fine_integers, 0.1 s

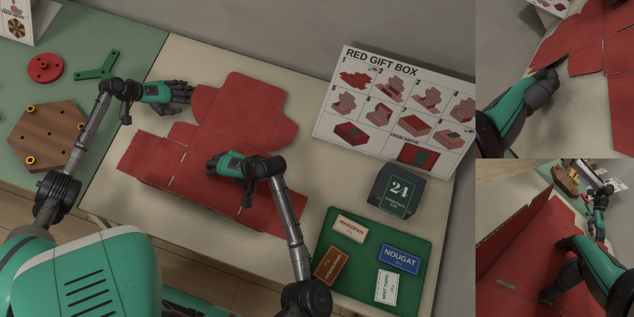R 521 -61 15, 3 3 -100, 7 100 3, 96, tips 15 -14 122, 21 106 124, 4 106 125, -13 107 122, -28 104 102. L 695 207 -27, 17 -12 -98, -52 83 -19, 43, tips 55 -91 68, 30 -146 94, 4 -154 102, -17 -145 97, -38 -123 85. Base. Camera 91 -219 1226, 38 12 -92, 34 -94 2
52081,-6137,1461,1084,31054,515,9600,1493,-1357,12160,2110,10574,12420,396,10630,12528,-1254,10681,12159,-2816,10444,10218,69517,20666,-2676,-8323,28864,-2488,4327,5512,-9142,6819,3028,-14559,9443,437,-15380,10204,-1731,-14522,9692,-3820,-12302,8489,0,0,0

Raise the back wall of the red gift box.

51883,-6290,-583,774,31274,355,8929,814,-640,12223,2112,10562,12425,711,10034,12718,-1256,10666,12164,-2816,10434,10224,69577,19192,-2714,-8303,28894,-2484,4532,5712,-9142,6819,2728,-14959,8843,437,-15590,9992,-1723,-14520,9696,-3828,-12301,8490,-1,0,-1
